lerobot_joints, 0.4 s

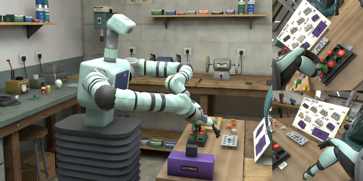R joints 64 77 -60 100 -95 43 -159, 559 -234 98, -9 50 -86, 99 17 0, 81, tips 13 -10 103, 18 89 104, 3 90 105. L joints 93 31 -78 108 85 -110 131, 481 -21 88, 2 4 -100, -100 0 -2, 15, tips 13 -25 104, 18 -51 105, 4 -54 105. Torso joints 231. Base. Camera 727 -1658 542, -31 93 -18, 95 31 0
{"right_j1.pos": 63.9, "right_j2.pos": 77.4, "right_j3.pos": -59.7, "right_j4.pos": 99.7, "right_j5.pos": -94.8, "right_j6.pos": 42.5, "right_j7.pos": -158.6, "right_grip.pos": 100, "right_thumb_x.pos": 12.6, "right_thumb_y.pos": -10.3, "right_thumb_z.pos": 103.3, "right_index_x.pos": 17.8, "right_index_y.pos": 89.0, "right_index_z.pos": 104.3, "right_middle_x.pos": 3.4, "right_middle_y.pos": 89.5, "right_middle_z.pos": 105.3, "left_j1.pos": 93.0, "left_j2.pos": 31.4, "left_j3.pos": -78.4, "left_j4.pos": 107.6, "left_j5.pos": 84.9, "left_j6.pos": -109.7, "left_j7.pos": 131.4, "left_grip.pos": 19, "left_thumb_x.pos": 12.7, "left_thumb_y.pos": -25.0, "left_thumb_z.pos": 104.4, "left_index_x.pos": 17.7, "left_index_y.pos": -51.3, "left_index_z.pos": 104.7, "left_middle_x.pos": 3.8, "left_middle_y.pos": -53.9, "left_middle_z.pos": 105.1, "t1.pos": 230.8, "forward.pos": 0.0, "left.pos": 0.0, "turn_left.pos": 0.0}

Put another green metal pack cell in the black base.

{"right_j1.pos": 63.9, "right_j2.pos": 77.4, "right_j3.pos": -59.7, "right_j4.pos": 99.7, "right_j5.pos": -94.8, "right_j6.pos": 42.5, "right_j7.pos": -158.6, "right_grip.pos": 100, "right_thumb_x.pos": 12.6, "right_thumb_y.pos": -10.2, "right_thumb_z.pos": 103.3, "right_index_x.pos": 17.8, "right_index_y.pos": 89.0, "right_index_z.pos": 104.3, "right_middle_x.pos": 3.4, "right_middle_y.pos": 89.5, "right_middle_z.pos": 105.3, "left_j1.pos": 91.1, "left_j2.pos": 30.5, "left_j3.pos": -79.5, "left_j4.pos": 106.9, "left_j5.pos": 82.0, "left_j6.pos": -108.5, "left_j7.pos": 131.4, "left_grip.pos": 1, "left_thumb_x.pos": 12.8, "left_thumb_y.pos": -32.4, "left_thumb_z.pos": 102.3, "left_index_x.pos": 17.4, "left_index_y.pos": -48.1, "left_index_z.pos": 103.6, "left_middle_x.pos": 3.4, "left_middle_y.pos": -49.0, "left_middle_z.pos": 103.6, "t1.pos": 230.8, "forward.pos": 0.0, "left.pos": 0.0, "turn_left.pos": 0.0}
